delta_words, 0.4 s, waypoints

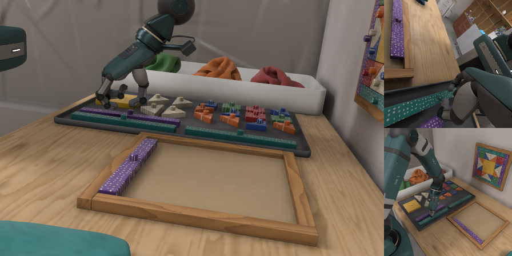R -125 204 789, 0 98 18, -88 9 -46, 11, tips 18 28 106, 17 66 107, 7 44 74. Base. Camera 1033, 3 28 96, 100 -9 0

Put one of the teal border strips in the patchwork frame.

R right 2 down 22 near 1 tipaway 0 open 1t500500500i500500500m500500499 B500500500
